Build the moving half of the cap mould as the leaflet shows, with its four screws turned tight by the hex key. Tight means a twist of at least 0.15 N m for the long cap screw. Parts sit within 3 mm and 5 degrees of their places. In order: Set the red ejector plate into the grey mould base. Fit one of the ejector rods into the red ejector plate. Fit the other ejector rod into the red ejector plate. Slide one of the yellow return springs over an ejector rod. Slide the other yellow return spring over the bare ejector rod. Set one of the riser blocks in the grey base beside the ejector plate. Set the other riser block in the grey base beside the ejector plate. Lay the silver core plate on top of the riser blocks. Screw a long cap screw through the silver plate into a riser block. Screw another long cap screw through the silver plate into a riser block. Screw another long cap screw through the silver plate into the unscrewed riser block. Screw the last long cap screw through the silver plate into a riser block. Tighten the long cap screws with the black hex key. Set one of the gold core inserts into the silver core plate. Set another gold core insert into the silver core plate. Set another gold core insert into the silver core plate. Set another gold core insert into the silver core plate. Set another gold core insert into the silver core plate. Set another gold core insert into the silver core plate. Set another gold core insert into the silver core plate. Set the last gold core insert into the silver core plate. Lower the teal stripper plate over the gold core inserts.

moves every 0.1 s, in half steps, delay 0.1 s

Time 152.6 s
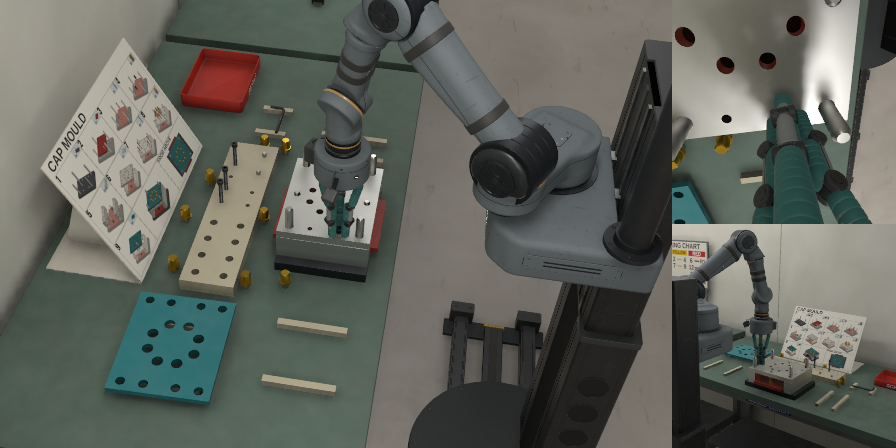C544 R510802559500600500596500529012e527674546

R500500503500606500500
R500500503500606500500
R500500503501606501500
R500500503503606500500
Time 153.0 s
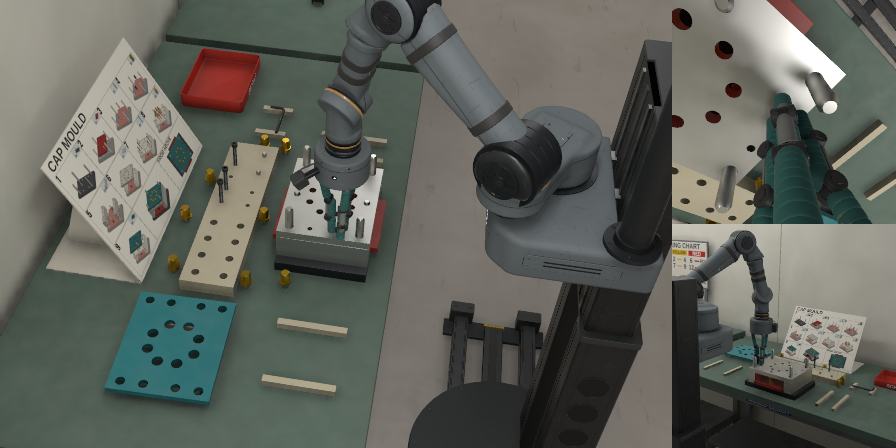C544 R510802560500600500588500452012e528674545

R500500503501606499500
R500500503500606500500
R500500503501606501500e515506492
R500500503501600501500
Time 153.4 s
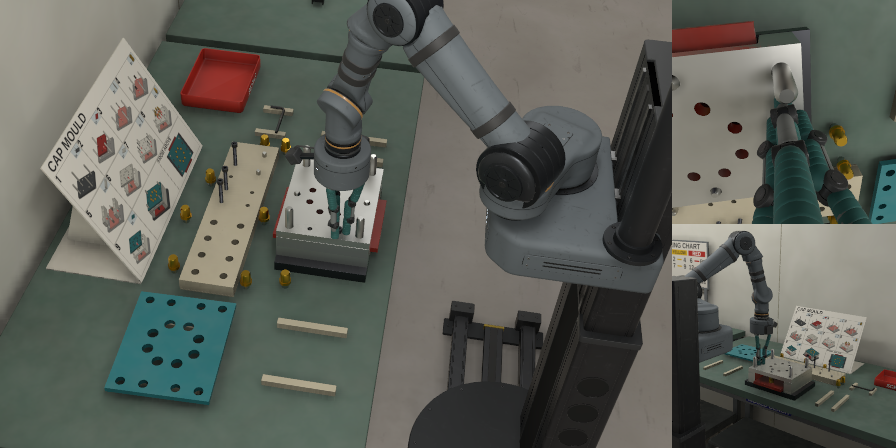C544 R510802560500600500527500404013e530675544

R500500503500578500500
R500500503501550499506
R500500503501510499500
R501500501500472500500
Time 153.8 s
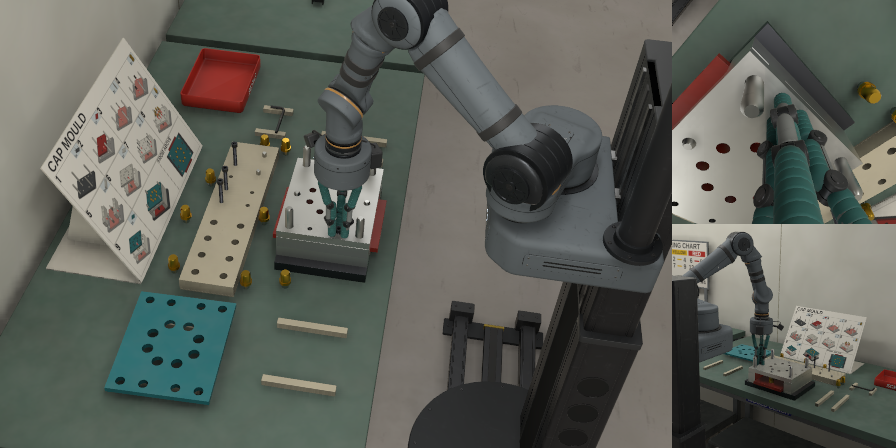C544 R510802560500600501479501402015e530675544

R500502500500434500500
R500502500500408500500
R501502496500396500500e501500499
R503502494499392499500
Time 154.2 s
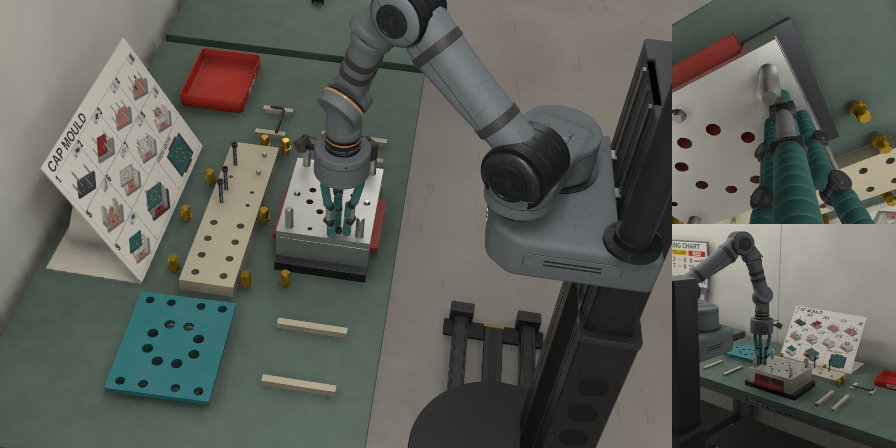C544 R510802561500600501531501405019e530675544

R504502496499394499500
R501502499500394500500
R499502501500394500500
R500502500499394499500
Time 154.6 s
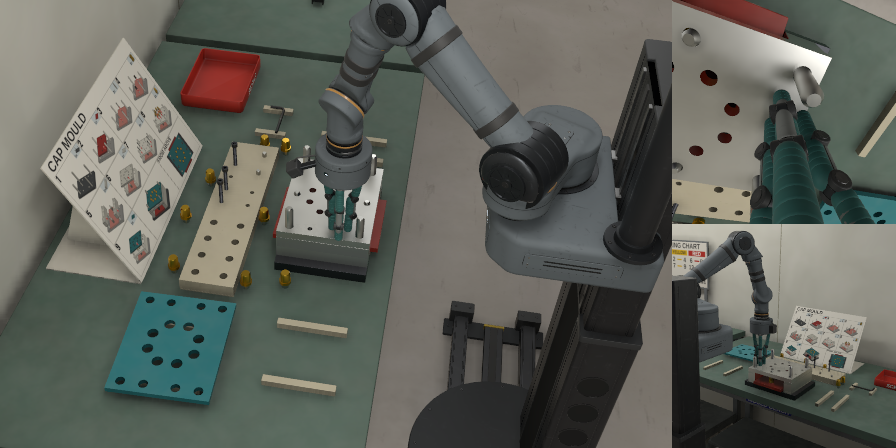C544 R510802560500600501590501455019e529674545

R500502500499394499500
R500502500500396500500
R500502497500394500500e497502497
R500502497499394499500
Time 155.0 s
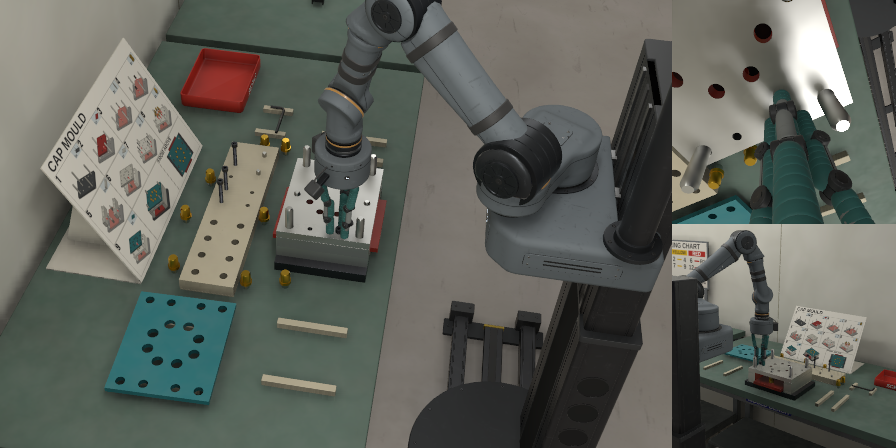C544 R510802560500600501595500532018e528674546

R503502500499396499500
R501502501499394499500
R501502499499394499500
R503502497499394499500
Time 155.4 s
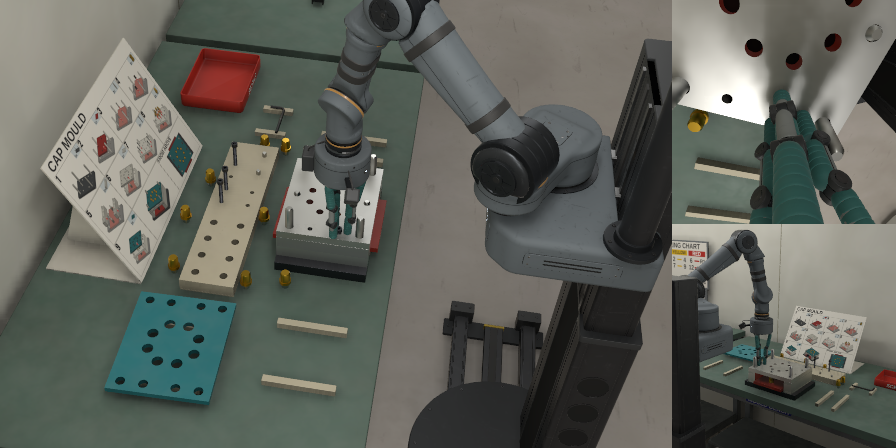C544 R510802560500600501544500590019e526673547

R503502497500394500500
R500502497500394500500
R497502497500394500500
R499502499499394499500e492500506
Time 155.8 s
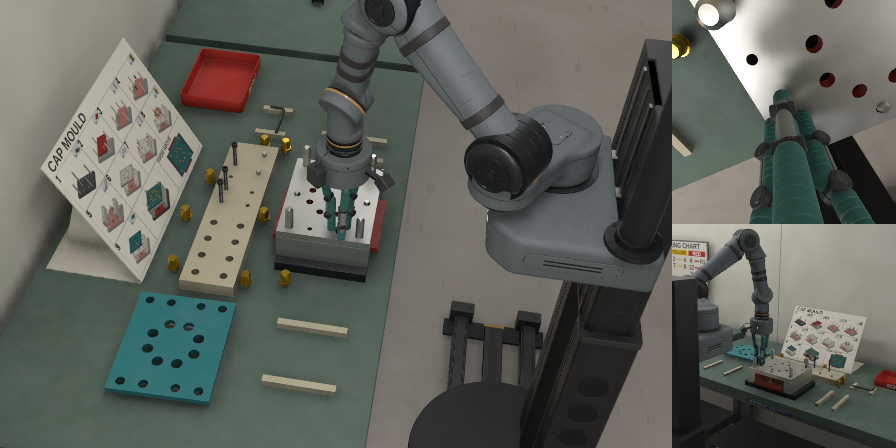C544 R510802560500600501467499594019e524672548

R499502501499396499500
R501502501499394499500
R503502500499394499500
R500502500499398499500
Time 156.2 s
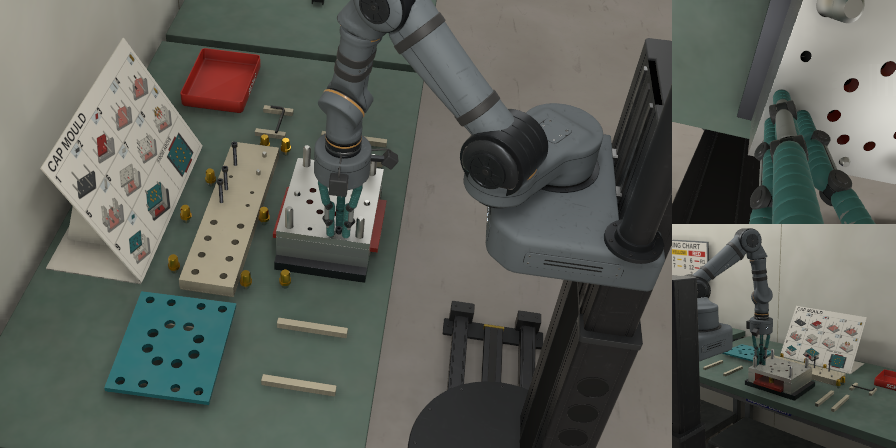C544 R510802560500600501410499543019e522671550

R503502497499420499500
R503502497499446499500
R503502497499474499500
hold
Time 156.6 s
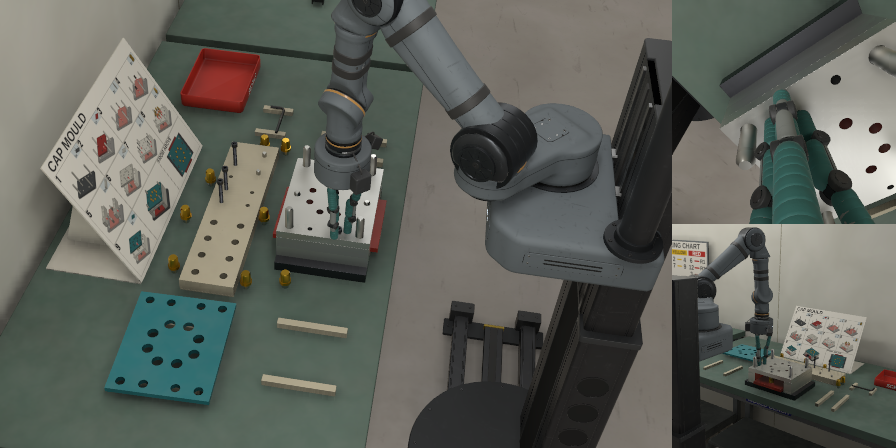C544 R510802560500600501400500493019e520671552

hold
R500502500500500500500
hold
hold
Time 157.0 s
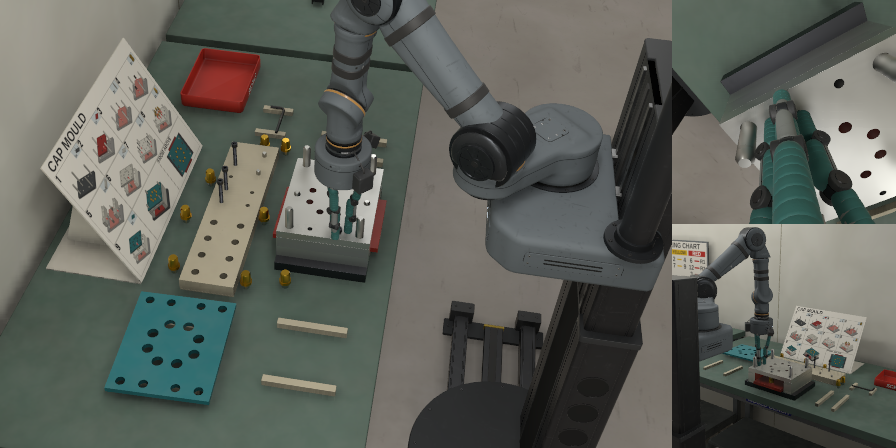C544 R510802560500600500400500491019e520671552

R500502500501518499491e507504490
R500502500500540500493
R500502503500570500500e513508493
R500500503500594500500
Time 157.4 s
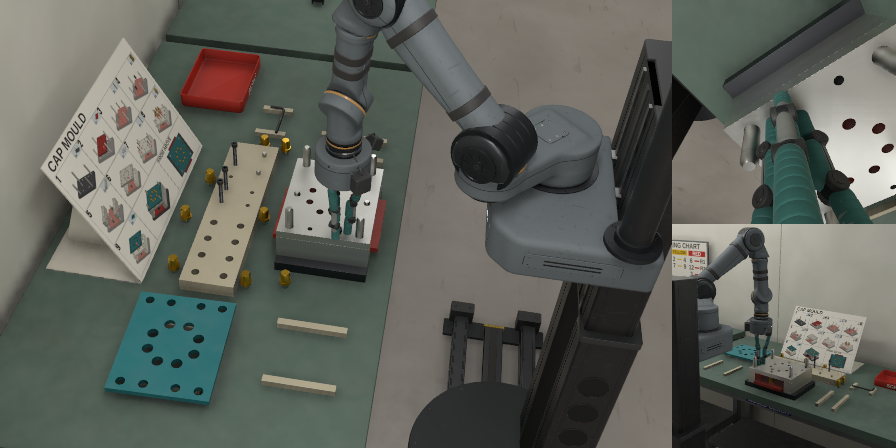C544 R510802559500600500401500511013e522671551

R500500503501606501500
R500500503501608501500
R499500504500606500500
R499500504500608500500e511508491
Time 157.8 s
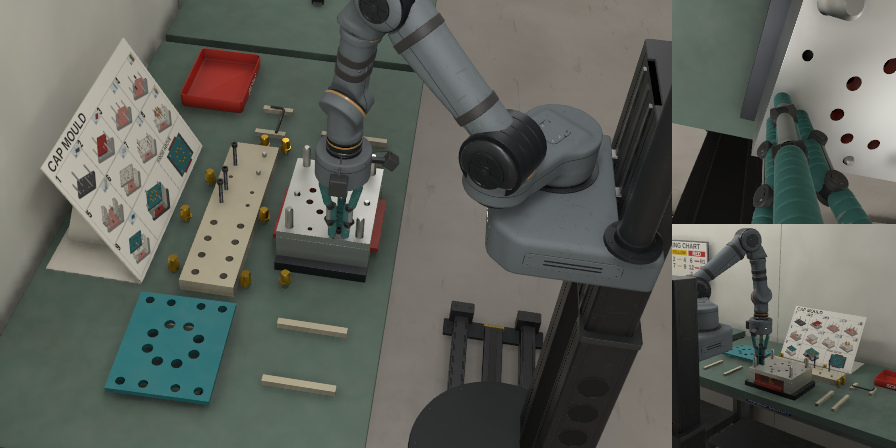C544 R510802559500600501436499577013e524672549

R499500504501608499500
R502500504503606500500
R500500503501606501500
R500500503501606501500
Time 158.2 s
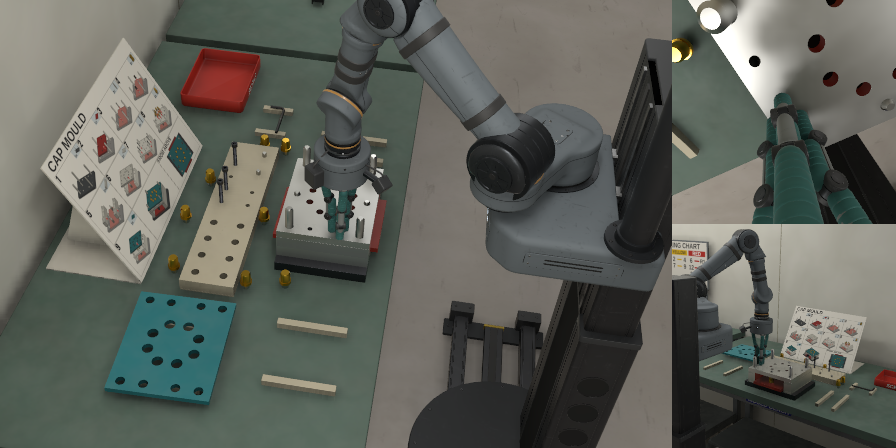C544 R510802559501600501499499600013e525673547

R500500503501606501500
R500500503501606501500
R500500503500606500500
R500500503500608500500
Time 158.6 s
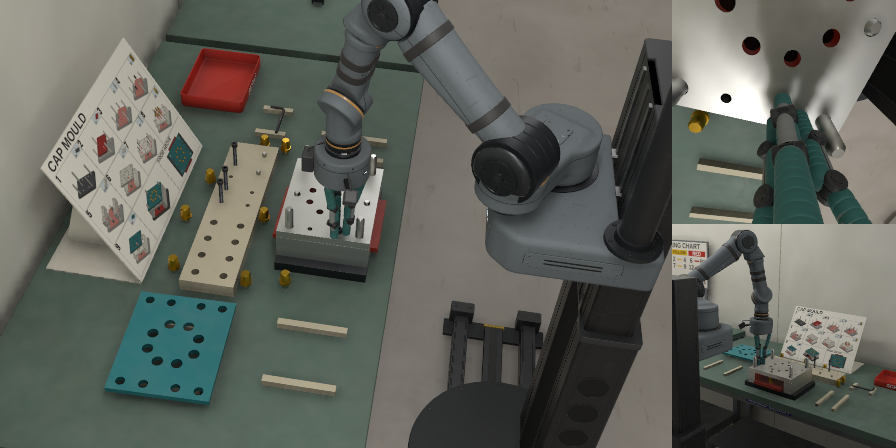C544 R510802559500600501577500564013e527674546

R500500503501606501500e510506493
R500500503501604501500
R500500503501606501500
R500500503500606500500
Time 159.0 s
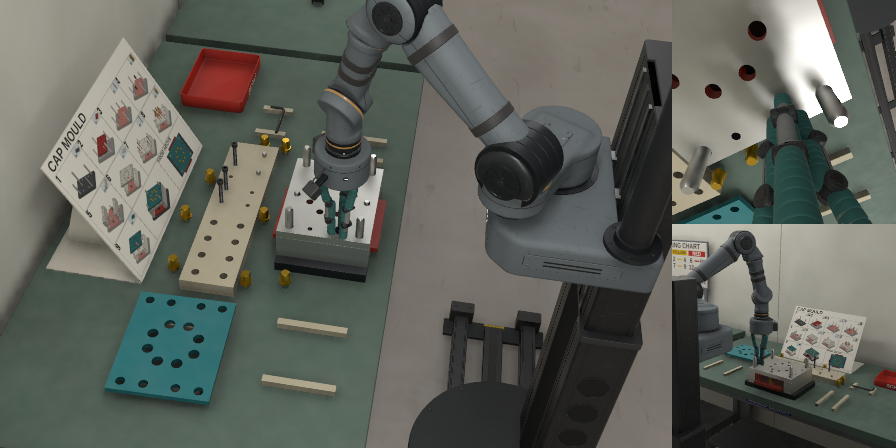C544 R510802560500600500599500490013e529674545

R500500503501606499500
R500500503503606500500
R500500503501606501500
R500500503501604501500e510504495
